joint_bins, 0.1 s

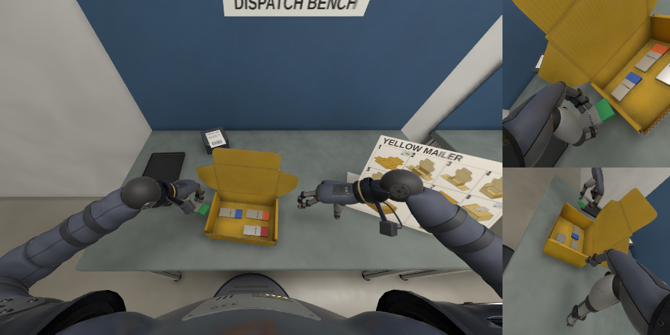R joints -4 62 -7 132 83 -65 -33, 353 -216 144, 3 7 -100, 35 94 7, 96, tips 16 -12 123, 24 104 125, 6 106 125, -10 40 66, -21 39 60. L joints 16 56 -35 137 38 -78 37, 385 195 116, -10 2 -99, -93 36 10, 30, tips 15 -23 124, 23 -68 125, 5 -68 125, -10 -43 56, -22 -42 51. Torso joints 793. Base. Head 0 52. Camera 126 1 648, 62 0 -78, 0 -100 0

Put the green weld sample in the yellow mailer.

128 128 128 128 128 128 128 255 128 128 128 128 128 128 128 128 128 128 128 128 128 128 128 133 108 115 130 108 105 141 40 128 128 128 128 128 128 128 128 128 128 128 128 128 128 128 128 128 128 128 128 128
